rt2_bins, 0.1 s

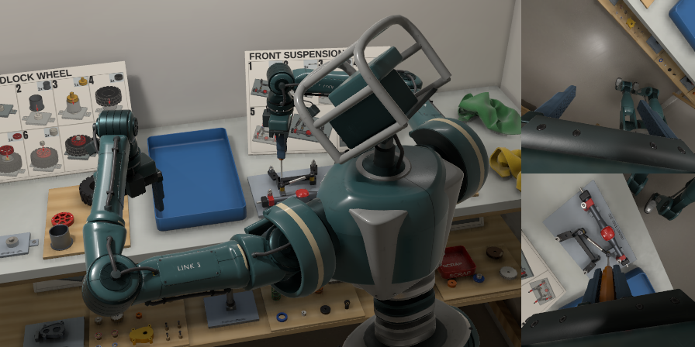R 501 -137 160, 0 0 -100, -69 73 0, 20. L 339 372 308, 0 0 -100, 0 -100 0, 110. Base. Camera -733 849 1213, 65 -49 -58, -61 -79 -3

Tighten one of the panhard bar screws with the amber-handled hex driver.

0 128 128 128 128 128 172 220 128 128 128 128 128 128 0 128 128 128
